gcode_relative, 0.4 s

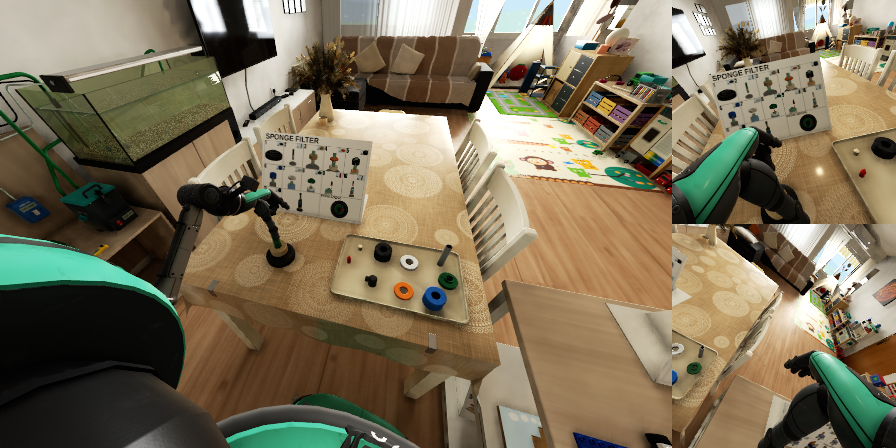R 444 -351 476, 0 0 -100, 100 0 0, 96, tips 15 -12 123, 21 106 124, 4 106 125, -13 107 122, -28 104 102. L 450 355 186, 17 -41 -89, -95 -30 -4, 69, tips 15 11 123, 15 -103 125, 6 -44 74, -10 -40 66, -21 -39 59. Base. Head 23 42. Camera 102 33 614, 64 29 -71, 39 -92 -2

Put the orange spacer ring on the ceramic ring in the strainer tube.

T2 G91 G1 X6.0 Y-75.0 Z-19.0 A5.5 B0.6 C-8.6 S46.4
T2 M100 (thumb) 0.5 -12.2 -3.8
T2 M100 (index) 0.0 11.4 -1.4
